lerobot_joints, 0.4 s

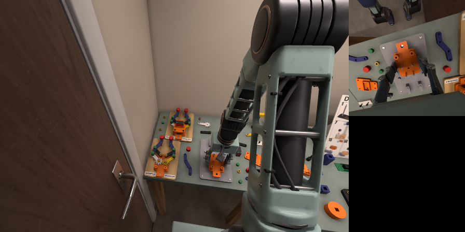R joints -5 35 -4 129 9 16 -7, 394 8 842, 0 0 -100, -1 100 0, 67. Torso joints 400. Base. Camera -1 146 1537, 68 10 -73, 14 -99 0
{"j1.pos": -5.2, "j2.pos": 35.3, "j3.pos": -4.3, "j4.pos": 129.0, "j5.pos": 8.7, "j6.pos": 16.0, "j7.pos": -7.0, "grip.pos": 48, "t1.pos": 400.4, "forward.pos": 0.0, "left.pos": 0.0, "turn_left.pos": 0.0}

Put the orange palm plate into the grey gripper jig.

{"j1.pos": -5.2, "j2.pos": 35.6, "j3.pos": -4.3, "j4.pos": 129.0, "j5.pos": 8.8, "j6.pos": 15.8, "j7.pos": -7.0, "grip.pos": 43, "t1.pos": 400.4, "forward.pos": -0.1, "left.pos": -0.1, "turn_left.pos": 0.0}
